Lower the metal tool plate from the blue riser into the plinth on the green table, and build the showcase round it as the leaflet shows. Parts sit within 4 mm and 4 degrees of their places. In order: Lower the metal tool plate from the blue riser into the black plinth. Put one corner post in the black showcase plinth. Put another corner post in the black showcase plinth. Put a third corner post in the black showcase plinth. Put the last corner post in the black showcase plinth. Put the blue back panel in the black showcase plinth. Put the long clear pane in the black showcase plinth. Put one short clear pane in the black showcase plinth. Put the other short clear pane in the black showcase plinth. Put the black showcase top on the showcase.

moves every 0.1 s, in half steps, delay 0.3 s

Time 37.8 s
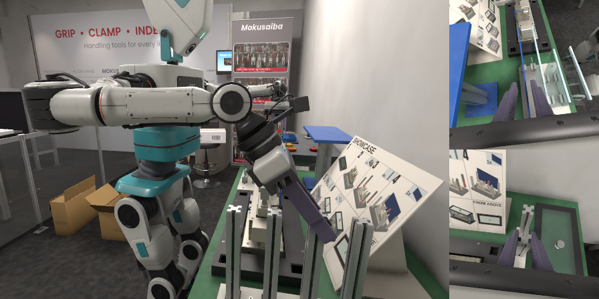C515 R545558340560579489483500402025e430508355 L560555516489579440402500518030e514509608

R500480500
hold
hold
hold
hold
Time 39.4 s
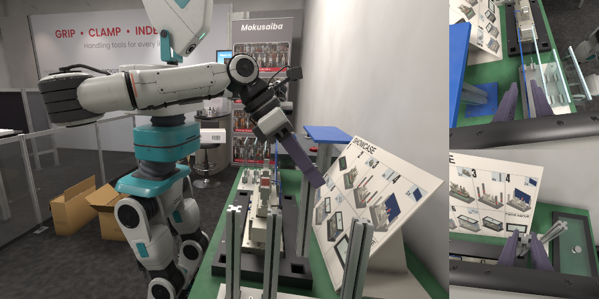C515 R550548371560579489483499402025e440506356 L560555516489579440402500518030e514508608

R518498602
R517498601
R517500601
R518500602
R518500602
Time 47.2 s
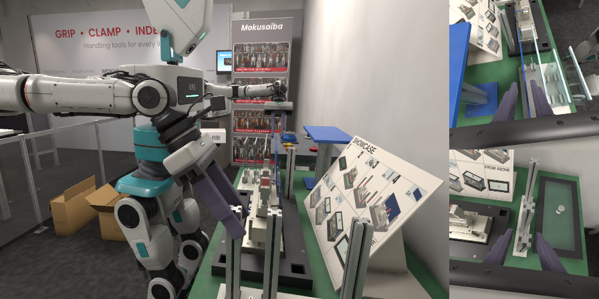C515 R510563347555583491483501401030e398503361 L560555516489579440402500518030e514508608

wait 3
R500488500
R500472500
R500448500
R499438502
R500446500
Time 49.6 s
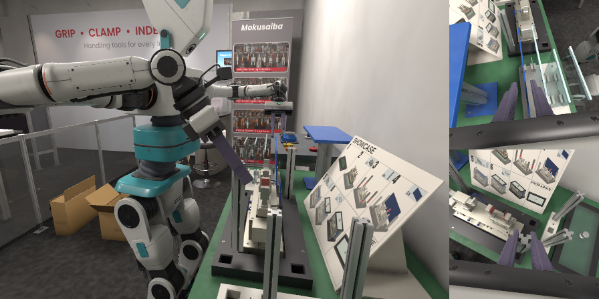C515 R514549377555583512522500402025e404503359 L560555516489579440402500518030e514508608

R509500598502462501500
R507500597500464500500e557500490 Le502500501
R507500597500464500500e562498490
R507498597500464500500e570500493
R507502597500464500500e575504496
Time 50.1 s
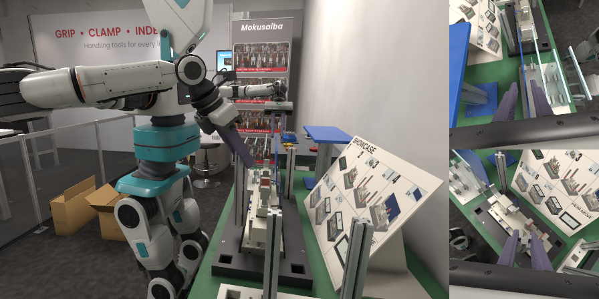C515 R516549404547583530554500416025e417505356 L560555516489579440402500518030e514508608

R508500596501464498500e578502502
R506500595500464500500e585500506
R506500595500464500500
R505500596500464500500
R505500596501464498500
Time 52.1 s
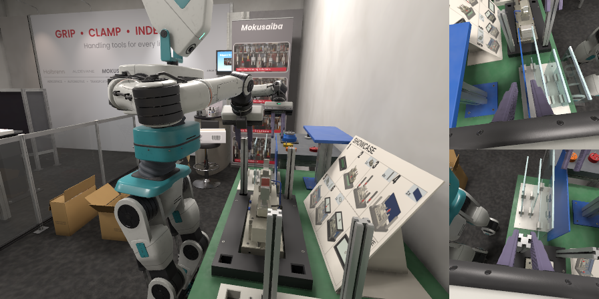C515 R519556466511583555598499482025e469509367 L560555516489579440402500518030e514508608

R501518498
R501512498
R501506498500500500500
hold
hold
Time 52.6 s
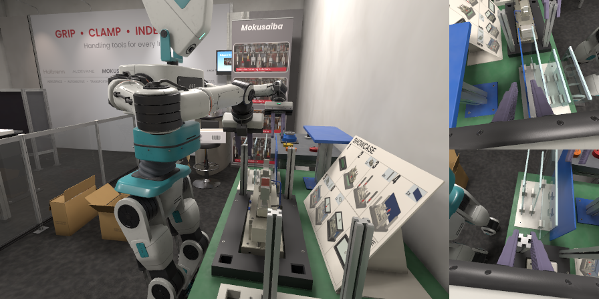C515 R520561466510583555598501482031e469512368 L560555516489579440402500518030e514508608

hold
hold
hold
hold
R499484495
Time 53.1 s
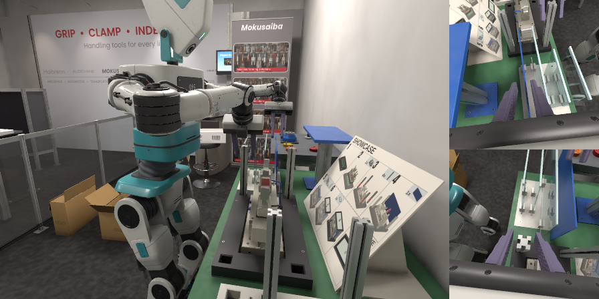C515 R520562466510583555598501482048e469512368 L560555516489579440402500518030e514508608

R497464486
R497442475500502500500
R499430462500506500506
R509446438500518500500
R520470416500528500500
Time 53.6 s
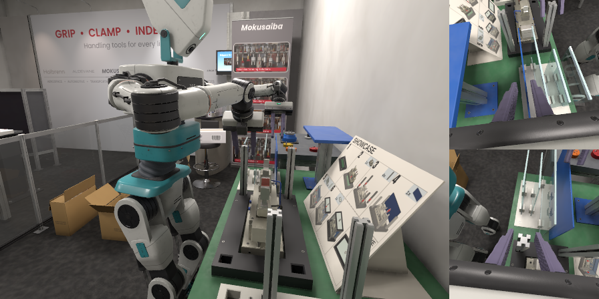C515 R519557463510583555598501482048e467509366 L560555516489579440402500518030e514508608

R524486405501534498500
R528494403501536498500
R527498404501536498500e434492477
R527498404501536498500
R526498402501538498500
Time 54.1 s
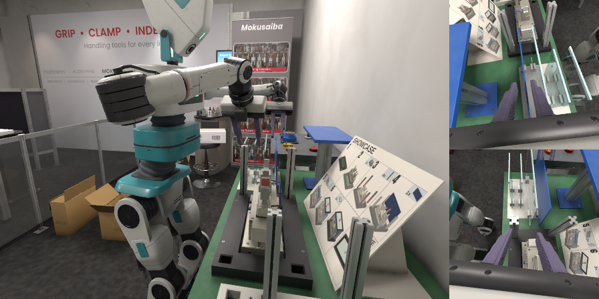C515 R524546443523582552592500460054e451506359 L560555516489579440402500518030e514508608

R526500402501538498500
R526500402499536497500
R525500403498536499500
R525500403500538500500
R526500402501536498500
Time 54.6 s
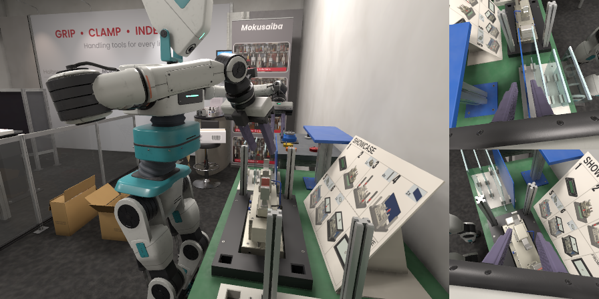C515 R531546417541581542573499431054e436505356 L560555516489579440402500518030e514508608

R524498400501536498500
R524498400499538497500
R523500402499538497500
R524502400501536498500
R527504400501536498500
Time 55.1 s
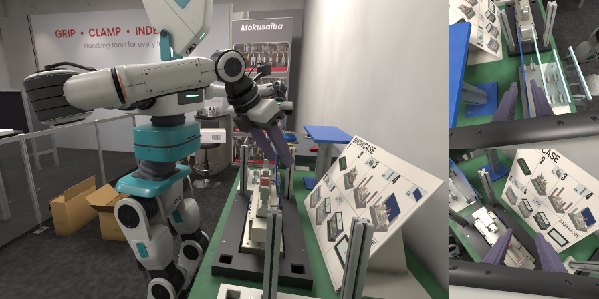C515 R538546390553581526545500411054e430505355 L560555516489579440402500518030e514508608

R529506401499536497500e507496500
R530508399499538497500e514496499
R530510399499538497500e521500501
R529512405499534497500e525502501
R525510415498530499500
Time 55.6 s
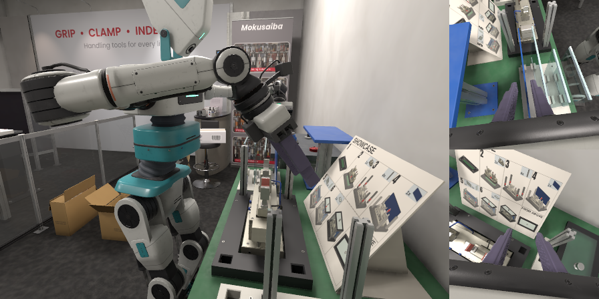C515 R545547363560580507512500401054e431505355 L560555516489579440402500518030e514508608

R519506437500524500500
R513504459500516500500
R507504481498508499500
R501502494
hold
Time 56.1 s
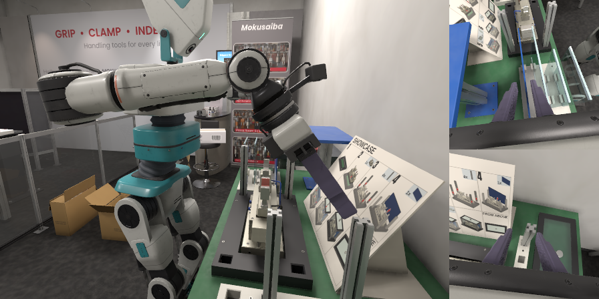C515 R552550340560579490484500401054e438505356 L560555516489579440402500518030e514508608

hold
R508510498
R519524495
R529538494
R535546493501500498500
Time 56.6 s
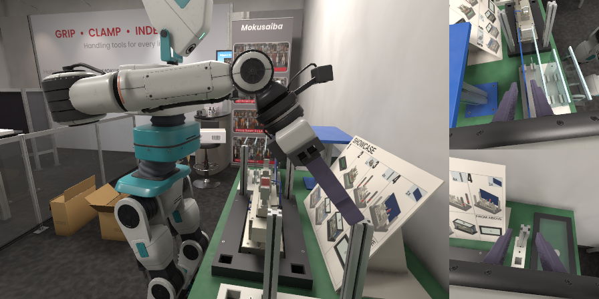C515 R553550339560579489482500402054e438506356 L560555516489579440402500518030e514508608

R532540493
R524530495500500500460
R516520496500500500460
R513514498498500499460
R505508499
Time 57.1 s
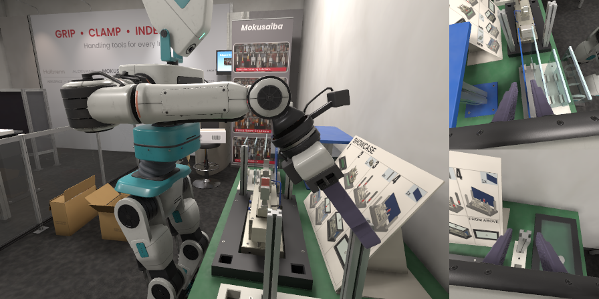C515 R560560337561579490483500402054e446509357 L560555516489579440402500518030e514508608

R502502501500500500460
R500500500
hold
hold
hold
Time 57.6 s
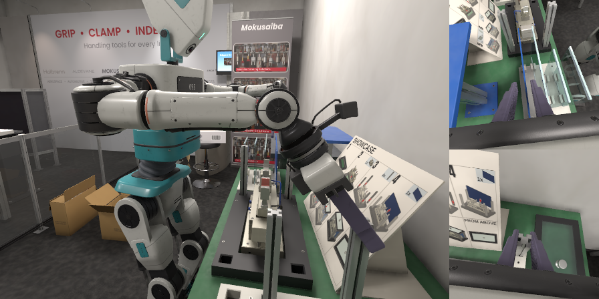C515 R562563337561579489483500402025e448510358 L560555516489579440402500518030e514508608

hold
R500486500
R500468500
R500446500
R499436502
R499446502
R500464500
R501482498
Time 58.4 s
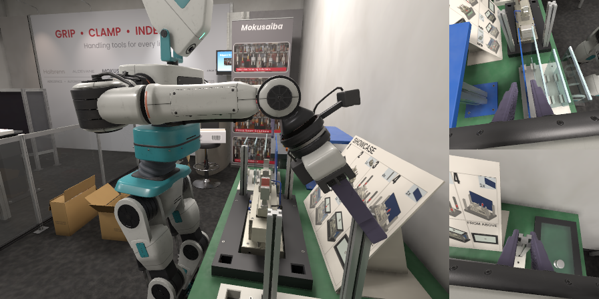C515 R562555337561579489483500402025e448507358 L560555516489579440402500518030e514508608

hold
hold
R493500512
R486500527
R475500546
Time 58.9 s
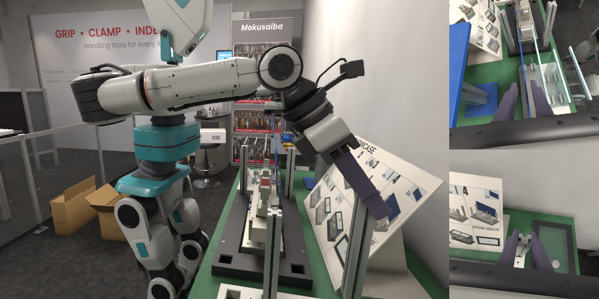C515 R562548337561579489483500401025e448506358 L560555516489579440402500518030e514508608

R467502559
R460502571e457494490
R458504578500500500500e459492494
R460506574
R468512562502500501500
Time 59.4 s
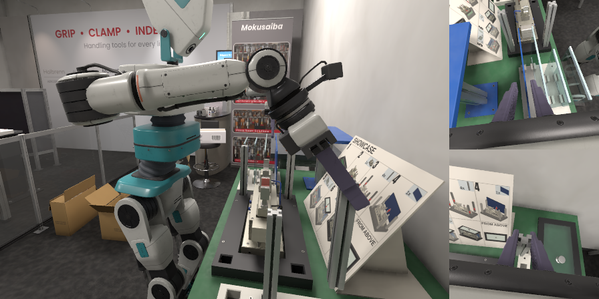C515 R556549348561579489483500402025e440505356 L560555516489579440402500518030e514508608

R480520537
R491522515
R497514505
hold
hold
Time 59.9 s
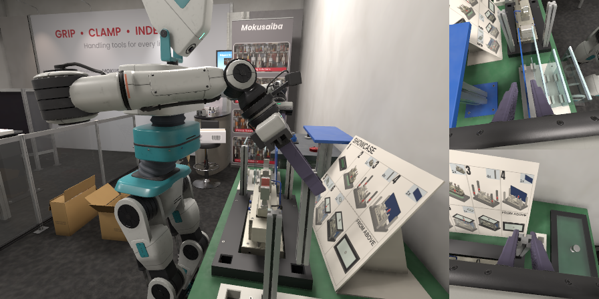C515 R548552363561579489482500402025e434506355 L560555516489579440402500518030e514508608

R503508499
R503516499
R501522498
R500522500
R500524500
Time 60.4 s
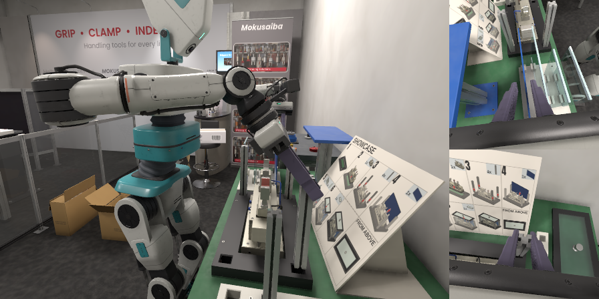C515 R548556363561579489482500402025e434506355 L560555516489579440402500518030e514508608

R500534500500502500523
R501540498
R498544499
R504528498
R500502500
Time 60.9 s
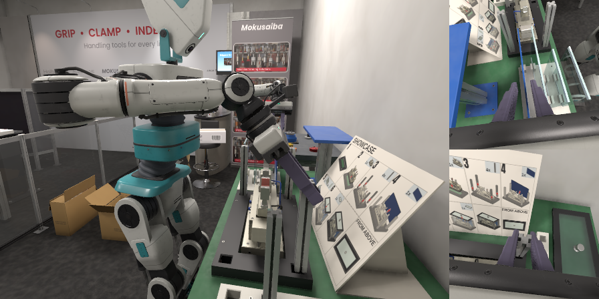C515 R548558363561579488482500402033e433507355 L560555516489579440402500518030e514508608

hold
hold
hold
hold
hold
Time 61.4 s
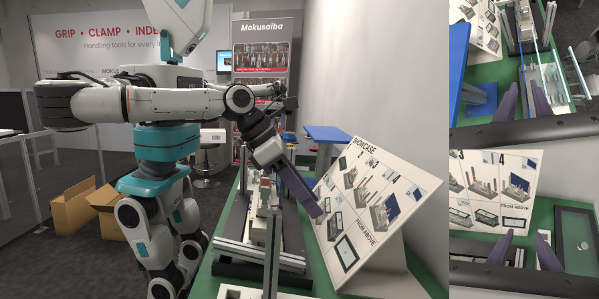C515 R548562363561578489481500402048e434508355 L560555516489579440402500518030e514508608

hold
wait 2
Re503518502
Re501536503
Re502536504
Re504534505
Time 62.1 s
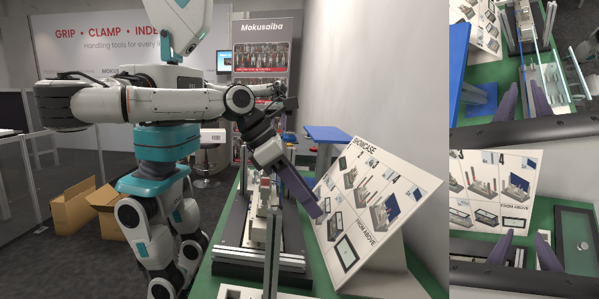C515 R548562363561578488481500402048e434510356 L560555516489579440402500518030e514508608

Re501536505
Re505540508
Re507540509
Re506542510
Re511544513
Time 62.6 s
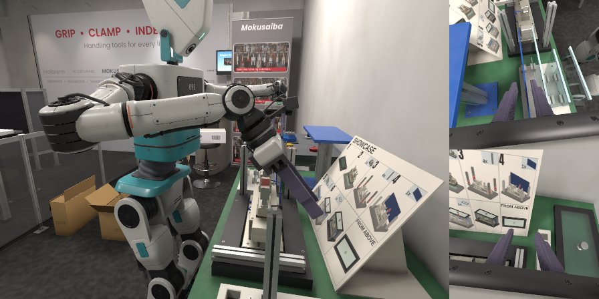C515 R548562363561578489482500402048e434520357 L560555516489579440402500518030e514508608

Re511548516
Re515554521
Re519554523
Re521554527
Re524556533
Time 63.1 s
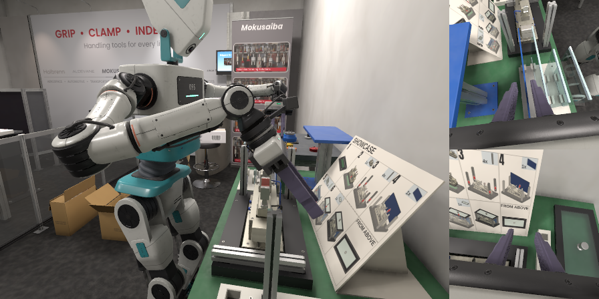C515 R548562363561578489482500402048e437533361 L560555516489579440402500518030e514508608

Re529556538
Re534556541
R500502500499502502500e527540533
Re514516515
hold
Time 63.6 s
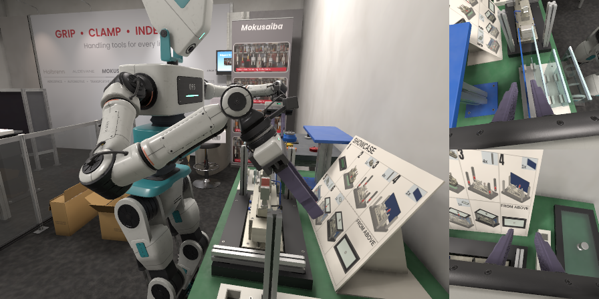C515 R548562363561578489482500402048e443548370 L560555516489579440402500518030e514508608

R500500500500500500500
hold
R498500499500500500504
R485500502
R468500507499500497500
R441504509499500495500
R417506511500500493500e404516501
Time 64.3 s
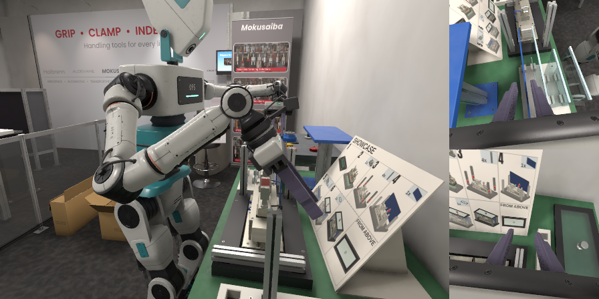C515 R548562363561579488481500402048e443550372 L560555516489579440402500518030e514508608

R403508514500498493500e387516509
R396510517498498492500e378518525
R397518520498500492500e379526547
R400530519500500493500e383536572
R406546516500500493500e388542598
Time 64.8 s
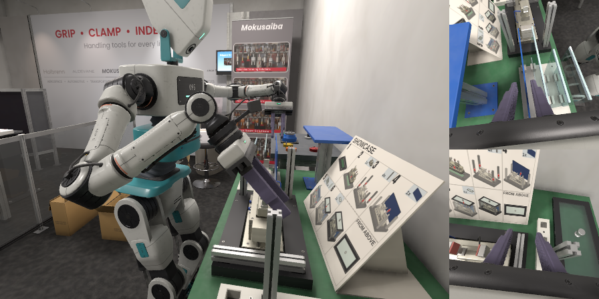C515 R525563367566574488482500402052e417554374 L560555516489579440402500518030e514508608

R414562516499500490500e390536621
R428572515498500492500
R442576515498500492500
R462564510497500493500
R475546506498500496500
